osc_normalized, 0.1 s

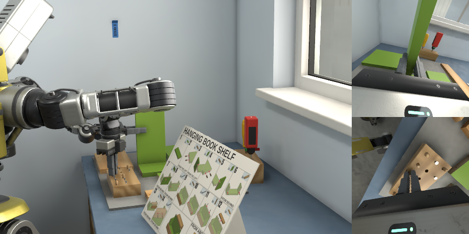R 300 -234 65, 0 0 -100, 100 -2 0, 6. L 520 -230 161, 62 -78 -1, -78 -62 0, 18. Base. Camera -1061 -1140 613, 88 43 -22, 43 -90 -3

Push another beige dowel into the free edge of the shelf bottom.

[0.000, 0.000, 0.000, 0.000, 0.000, 0.000, 1.00, 0.000, 0.000, 0.000, 0.000, 0.000, 0.000, 1.00, 0.000, 0.000, 0.000]
